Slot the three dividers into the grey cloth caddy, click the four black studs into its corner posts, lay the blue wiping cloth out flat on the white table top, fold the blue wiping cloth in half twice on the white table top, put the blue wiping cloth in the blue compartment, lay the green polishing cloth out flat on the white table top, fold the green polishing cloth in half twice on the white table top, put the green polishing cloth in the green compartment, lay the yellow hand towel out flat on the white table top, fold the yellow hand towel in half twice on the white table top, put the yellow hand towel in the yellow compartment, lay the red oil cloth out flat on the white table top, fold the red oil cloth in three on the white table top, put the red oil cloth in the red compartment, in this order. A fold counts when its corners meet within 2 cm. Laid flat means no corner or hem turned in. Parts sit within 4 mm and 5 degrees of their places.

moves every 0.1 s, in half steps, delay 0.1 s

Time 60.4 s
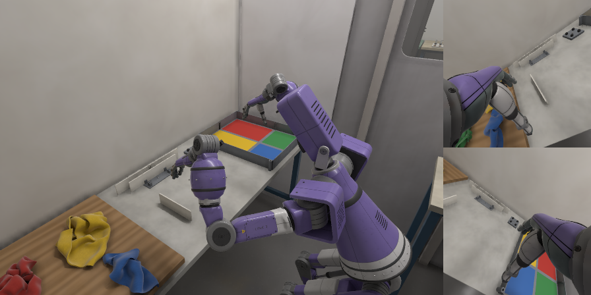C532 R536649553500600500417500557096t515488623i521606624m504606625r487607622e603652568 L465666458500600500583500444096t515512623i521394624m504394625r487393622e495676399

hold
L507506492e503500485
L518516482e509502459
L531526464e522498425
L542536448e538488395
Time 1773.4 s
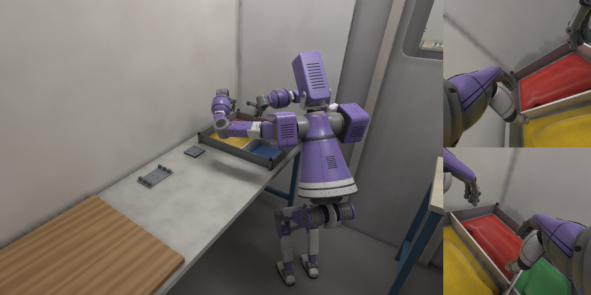C532 R551700662485597517521486597069t515505624i521589625m504589625r488589622e627656645 L508699682497599512461510408070t515496624i521410625m504410625r487410622e497678585

R501484459491476488500t500499500i500501500m500501500r500502500e507456494 L477484435491482498500t500503500e481480441
R501484457491476488500t501495500i500505500m500505500r500506500e505460493 L477484435491484498500t500505500i500496500m500496500r500495500
R501484457489476488500t501498500i499501500m500502500r500501500e507460492 L474482440493484497500t500503500r500497500
R503488458489476488500t500494500i499505500m500506500r500505500 L474490440493484497500t500504500i500496500m500496500r501496500
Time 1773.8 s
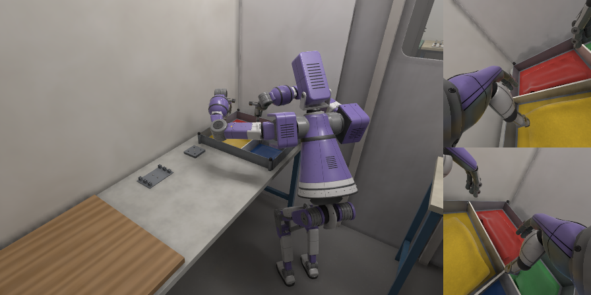C532 R552696653491599509502491600077t515501624i522593625m504593625r488594622e628649644 L503695668498600506474505404079t515501625i521406625m504406625r487406622e492674573

R501488461492476490500t500498500i500501500m500501500r500501500 L477490442493484497500
R503490467494480491500t500496500i500504500m500504500r500504500e503482495 L483492451493486497500t501503500i500497500m500497500r500497500
R503492477494486493500r500503500 L486494464495490497500
R502496489 L494496481
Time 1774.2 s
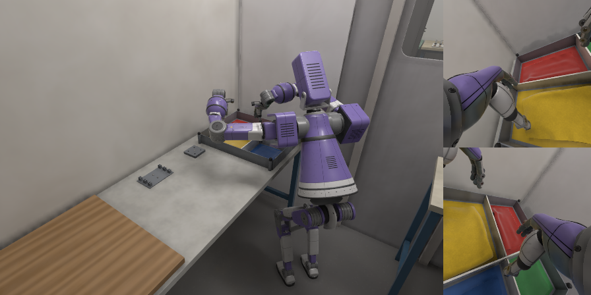C532 R553694644499600502485498599085t515496624i521597625m504597625r488597622e629644643 L498693655499600501486501401088t515505624i521402625m504402625r488402622e491670561

Re502492498
L500500500498500500500
hold
hold
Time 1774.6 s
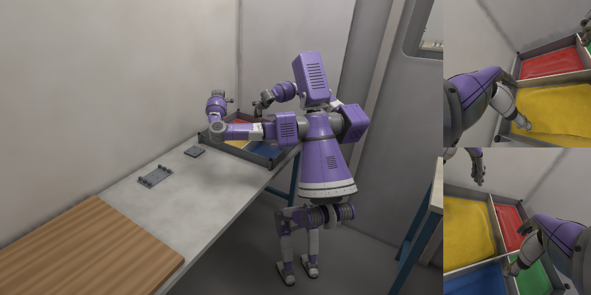C532 R553693643500600500482500598089t515494624i521599625m504599625r488600622e629642643 L498693653500600500488500401090t515506624i521401625m504401625r487401622e491669559

L486506493498494500500t500497500i500502500m500502500r500502500
L470512484496486501500t500496501i500503501r500506500
L456514475496478499500t500498500i500502500r500501500
L446512469494472499500t499495500i500504500m500505500r500504500
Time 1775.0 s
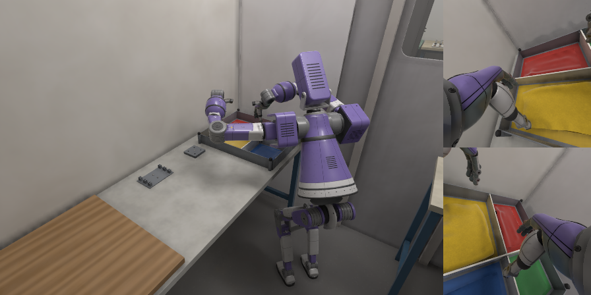C532 R553693643500600500482500598089t515494624i521599625m504599625r488600622e629642643 L494694651500600498493498400086t516504625i521403626m504403625r487403622e491669557

L438516463492468500500t499492499i500509499m500505500r500504500
L438522461492468500500t500490500i500505500m500507500r500507500
L443528464492470500500t500492500i500504500m500505500
L448530469492472500500t500496500i500505500m500505500r500505500
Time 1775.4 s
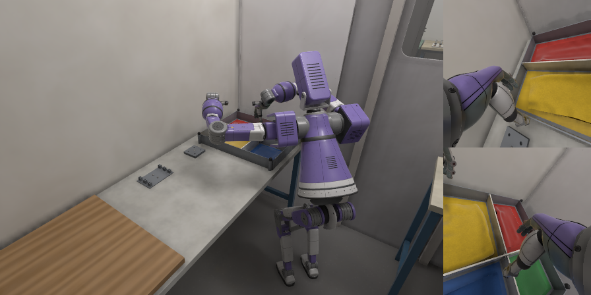C532 R553693643500600500482500598089t515494624i521599625m504599625r488600622e629642643 L482698643502600493515493401071t515496625i521410625m504408625r487408622e491666551

L456534475491474498500t500497500i500504500m500505500r500505500
L462534478493478497500t500497500i500505500m500505500
L469538480493482497500t500497500i500505500m500505500r500505500
L473538479494484499500t500497500i500505500m500505500r500505500
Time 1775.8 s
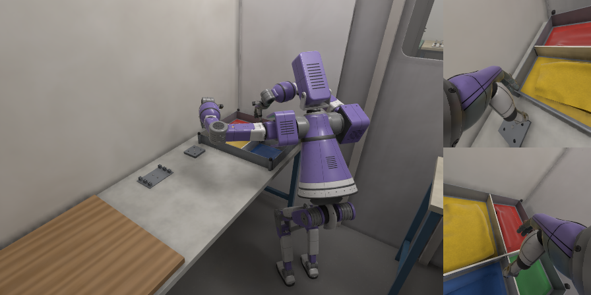C532 R553693643500600500482500598089t515494624i521599625m504599625r488600622e629642643 L472705637505599488534487407061t515491625i521415625m504415625r487414622e491664547

L471540480494482499500t500501500i499500500m500501500
L471540480493482497500t500495500i500503500m500501500r500503500
L476534483495486497500t500499500i500502500m500502500
L482522485498490498500t500498500m500501500
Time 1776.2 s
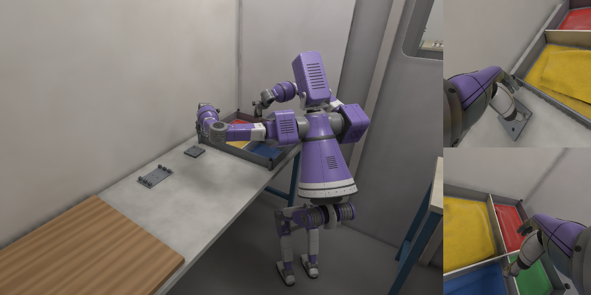C532 R553693643500600500482500598089t515494624i521599625m504599625r488600622e629642643 L466713632509598484546482413055t515489625i521418625m504418625r487419622e492664547

L490510492t500490499i500506500m500505500
L498502498498498500500t500497500i500502500m500501500
Lt500501500i500499500
hold
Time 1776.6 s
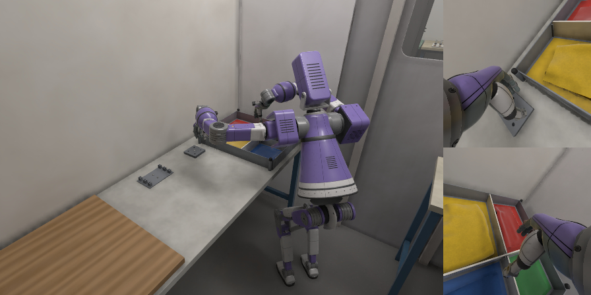C532 R553693643500600500482500598089t515494624i521599625m504599625r488600622e629642643 L464716630510598483550480416043t515481624i521424626m504422625r487420622e492664546

Lt500500499i500501500m500503500r500503500
L509494502t500494500i500504500m500502500
L518488508498500498500t500498500i500502500m500502500
L526480515495500497500t500496500i500505500m500505500r500505500
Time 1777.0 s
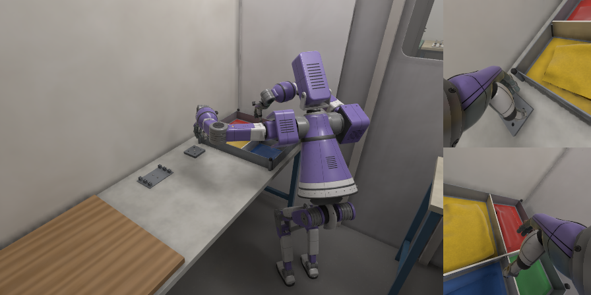C532 R553693643500600500482500598089t515494624i521599625m504599625r488600622e629642643 L464716630510598482550480416045t515483624i521423626m504423625r487422622e492664546

L535474521495500497500t500496500i500505500m500508500r500506500
L541476530495500497500i500505500m500505500
L543484536t500496500i500506500m500505500r500506500
L539498538t500496500m500504500
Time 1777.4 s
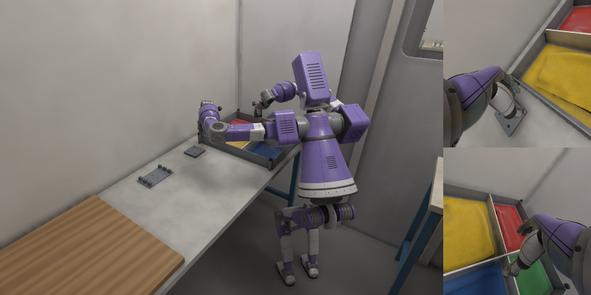C532 R553693642500600500482500598089t515494624i521599625m504599625r488600622e629642643 L472711635512597479549476416034t515478624i521429626m504429625r487428622e491667551

L537506539t500496500
L537510539t500496499i500503499
L537510539t500499500i500501500e500514539
L537512539
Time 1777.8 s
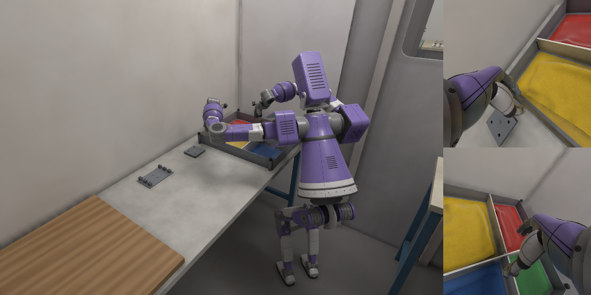C532 R553693643500600500482500598089t515494624i521599625m504599625r488600622e629642643 L480712643513597479549475416025t515474624i521433625m504433625r487432622e491672559

L537516537i500499500
L526524525
L513532513
L506534507t500499500
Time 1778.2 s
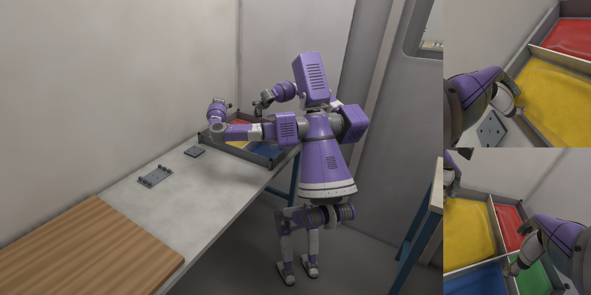C532 R553693643500600500482500598089t515494624i521599625m504599625r488600622e629642643 L487715651513597479549475416025t515474624i521434625m504433625r487432622e491675566

L503534503
L501532504
L501532504
L500524502
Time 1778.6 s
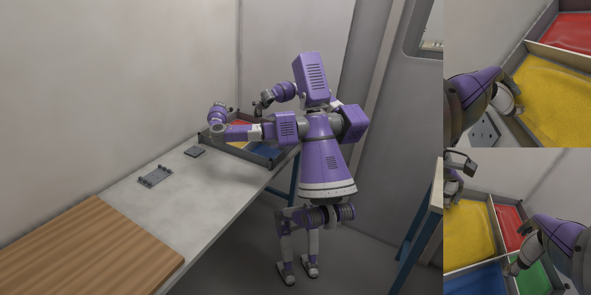C532 R553693643500600500482500598089t515494624i521599625m504599625r488600622e629642643 L488722652513597479549475416025t515473624i521433625m504433625r487432622e492677567

L500518502
L500514502
L500512502
L500508500
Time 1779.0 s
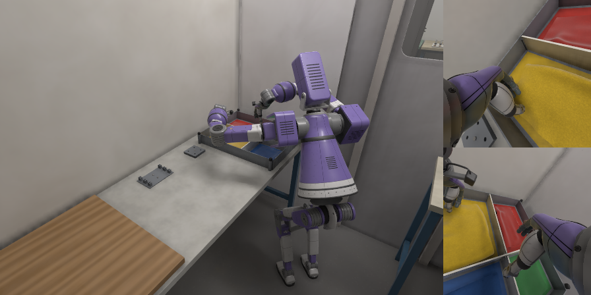C532 R553693643500600500482500598089t515494624i521599625m504599625r488600622e629642643 L488727652513597479549475416024t515473624i521433625m504433625r487432622e492678567

L500506500
hold
hold
hold
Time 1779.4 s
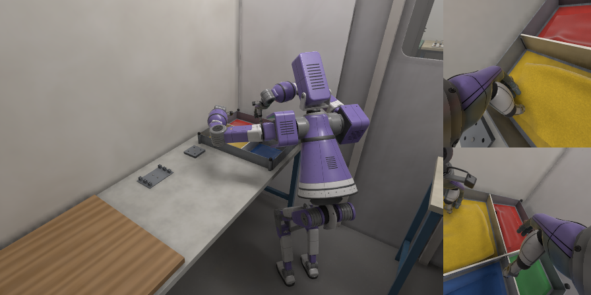C532 R553693643500600500482500598089t515494624i521599625m504599625r488600622e629642643 L488728653513597479549475416024t515473624i521433625m504433625r487432622e492678567

L502500500
L502500502
L503500503
L505500505
L503500505
